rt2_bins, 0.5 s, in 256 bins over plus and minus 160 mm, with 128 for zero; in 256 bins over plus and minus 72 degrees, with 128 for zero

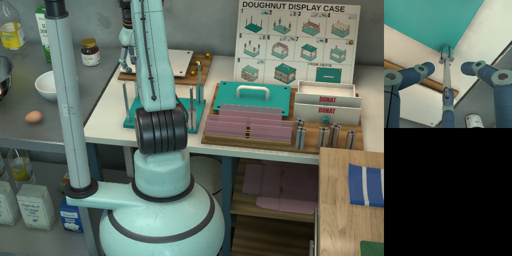R 455 200 147, -1 2 -100, 2 100 2, 44, tips 0 -30 147, 26 15 146, -26 15 146. Base. Camera -1046 -285 1088, 77 16 -61, 17 -98 -3

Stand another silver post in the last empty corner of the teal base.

0 122 111 177 128 128 115 175 128 128 128 128 128 128 128 128 128 128 128 128
